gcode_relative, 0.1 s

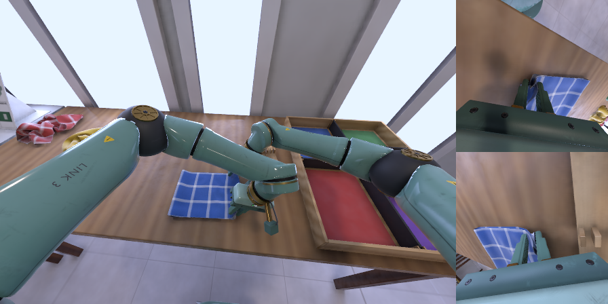R 546 16 23, -7 43 -90, 6 -90 -44, 16. L 402 2 21, 0 44 -90, -9 89 44, 16. Base. Head 5 45. Camera 191 7 494, 70 6 -71, 9 -100 0

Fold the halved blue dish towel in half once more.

T1 G91 G1 X-0.1 Y-3.1 Z-0.4
T2 G91 G1 X0.8 Y-4.1 Z-0.5
